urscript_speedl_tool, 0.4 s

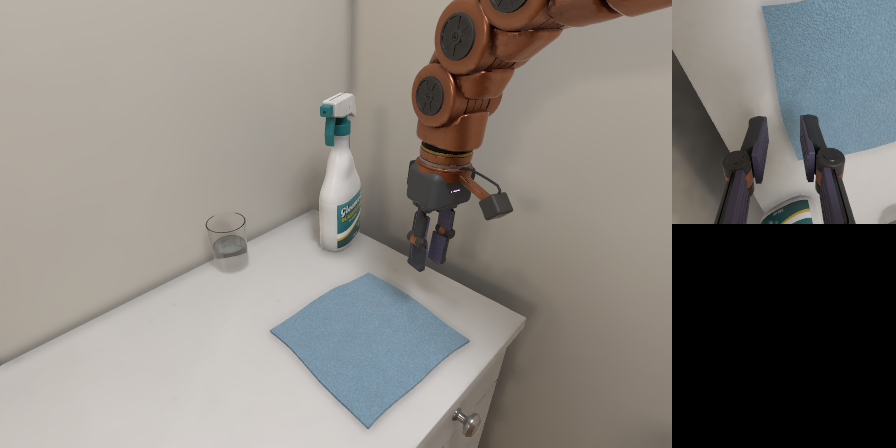R 126 367 497, -5 100 -5, -85 -7 -52, 25. Camera 1326, 0 54 84, 100 1 0

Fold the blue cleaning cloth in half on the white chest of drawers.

speedl(in_tool([-0.030, -0.007, 0.138, -0.03, 0.01, -0.37]), a=5)
rq_move(188)
